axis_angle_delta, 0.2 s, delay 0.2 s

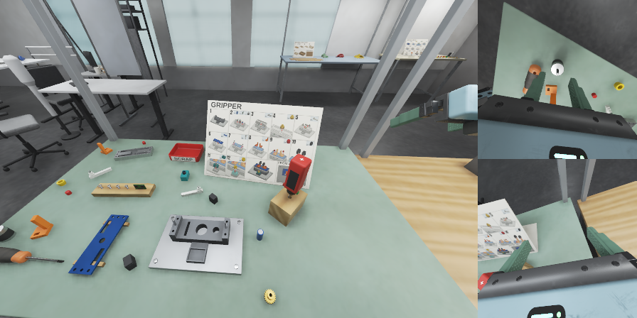R 518 -423 315, 71 -10 -70, -15 -99 0, 110. L 406 687 98, 0 0 -100, 99 17 0, 46. Base. Head 0 40. Camera 192 0 487, 76 0 -64, 0 -100 0

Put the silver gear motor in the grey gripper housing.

right position: 0.0 0.0 0.0
left position: 0.0 0.1 -2.3
base: 0.0 0.0 0.0
head: 0.1 0.1
